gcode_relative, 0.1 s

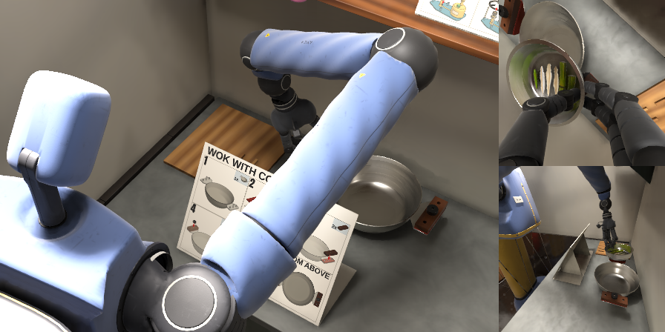R 816 -134 183, 22 -30 -93, -45 81 -37, 0, tips 0 -12 175, 15 9 177, -15 8 178. Base. Camera -450 -597 1549, 61 31 -73, 44 -90 -1

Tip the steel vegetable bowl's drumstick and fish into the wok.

G91 G1 X0.0 Y0.1 Z2.7 A1.6 B-0.1 C0.0 S0.0
